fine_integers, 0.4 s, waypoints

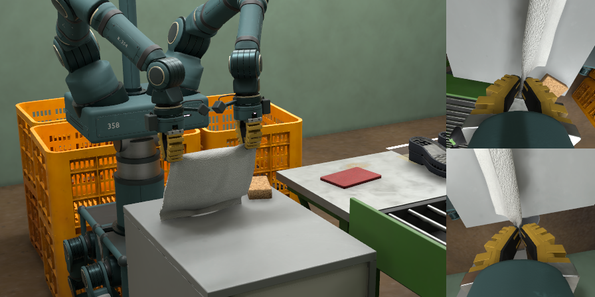R 650 -122 193, 7 0 -100, 100 0 7, 1. L 650 83 194, 8 0 -100, -100 0 -8, 2. Camera 2213 -723 722, -87 41 -29, 43 90 -2
65049,-12214,19304,21864,21830,836,70,65048,8282,19438,-21815,21849,-822,197

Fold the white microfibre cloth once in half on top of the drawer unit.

72824,-12131,14430,21074,21085,2307,134,72848,8300,14467,-21081,21098,-2217,238
